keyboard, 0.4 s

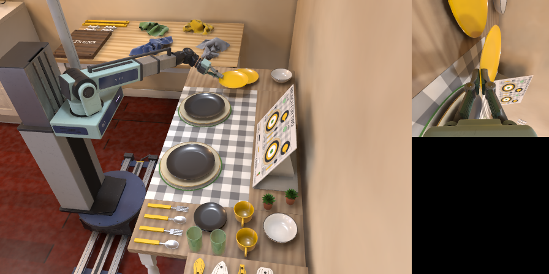R 36 1097 1682, 83 45 -32, 42 -89 -17, 3. Camera 1181, -3 68 73, 100 4 0

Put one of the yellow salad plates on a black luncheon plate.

> a29 r6 s90 e10 x3
